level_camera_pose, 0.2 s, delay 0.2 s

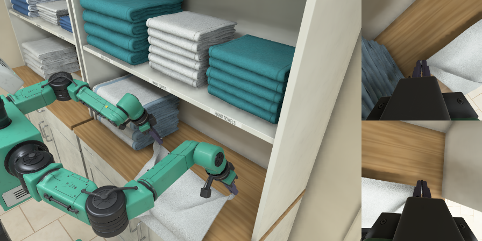R 177 703 652, 42 87 26, 70 -13 -70, 3. L -84 702 924, 44 87 22, 20 15 -97, 3. Camera 810, 0 55 84, 100 0 0
R544676413542587526570487430003 L479675481544587522520515403003

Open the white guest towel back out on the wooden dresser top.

R561684426557578528566477428005 L495683494562572531529515406000
